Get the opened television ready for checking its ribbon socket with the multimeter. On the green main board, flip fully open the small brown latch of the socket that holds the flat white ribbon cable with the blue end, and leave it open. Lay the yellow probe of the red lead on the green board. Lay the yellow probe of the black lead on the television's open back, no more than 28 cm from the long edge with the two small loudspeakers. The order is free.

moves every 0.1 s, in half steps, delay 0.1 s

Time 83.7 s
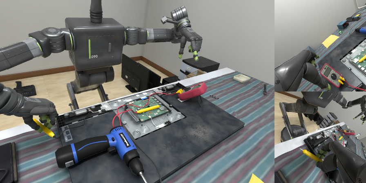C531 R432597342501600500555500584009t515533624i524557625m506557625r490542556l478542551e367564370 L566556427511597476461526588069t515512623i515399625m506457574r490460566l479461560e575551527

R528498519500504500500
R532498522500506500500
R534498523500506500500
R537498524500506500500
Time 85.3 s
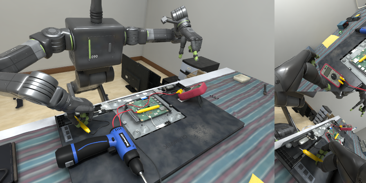C531 R458605357500600500567500574009t515533624i524557625m506557625r490542556l478542551e376569367 L566556427511597476461526588069t515512623i515399625m506457574r490460566l479461560e575551527

hold
hold
hold
R498500501
R498502501
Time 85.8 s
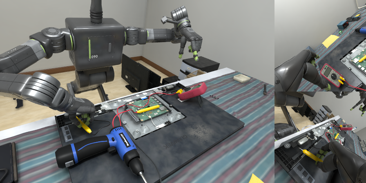C531 R458605357500600500567500574009t515533624i524557625m506557625r490542556l478542551e376569367 L566556427511597476461526588069t515512623i515399625m506457574r490460566l479461560e575551527

R498504501
R500506500
R500506500
R500506500
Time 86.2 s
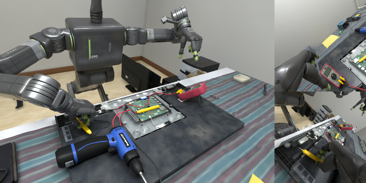C531 R458607357500600500567500574009t515533624i524557625m506557625r490542556l478542551e376570367 L567556427511597476461526588069t515512623i515399625m506457574r490460566l479461560e575551527

R500506500
R500506500
R500504500
R500504500
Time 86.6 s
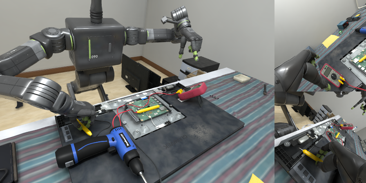C531 R459608357500600500567500574009t515533624i524557625m506557625r490542556l478542551e376570367 L567556427511597476461526588069t515512623i515399625m506457574r490460566l479461560e575551527

hold
hold
hold
Rt501508498i499496499m500497499
Rt500499500i500499500m500499500
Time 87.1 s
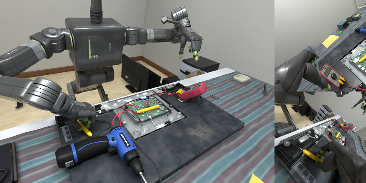C531 R459609357500600500567500574009t515533624i524557625m506557625r490542556l478542551e376571367 L567556427511597476461526588069t515512623i515399625m506457574r490460566l479461560e575551527

Ri500501500m500501500
Rt500499500i500502500m500502500
Rt500499500i500503500m500503500
Rt500498500i500503500m500503500
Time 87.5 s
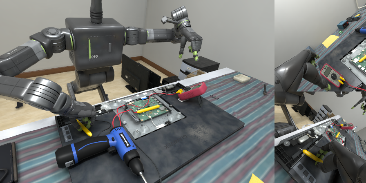C531 R459609357500600500567500574013t515531624i524559626m506559626r490542556l478542551e376571367 L567556427511597476461526588069t515512623i515399625m506457574r490460566l479461560e575551527

Rt500494500i500507500m500507500r500500503l501498502
Rt500496500r500499504l501497503
Rt500498500r500497505l500498505
Rr500499505l500499504
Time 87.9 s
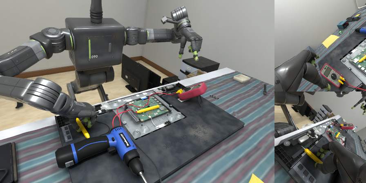C531 R459609357500600500567500574024t515527624i524565626m506566626r490541559l479539554e376571367 L567556427511597476461526588069t515512623i515399625m506457574r490460566l479461560e575551527

Rr500500504
Rr500501503l501500502
Rr500500502l501500502
Rr500500502
Rl500500502
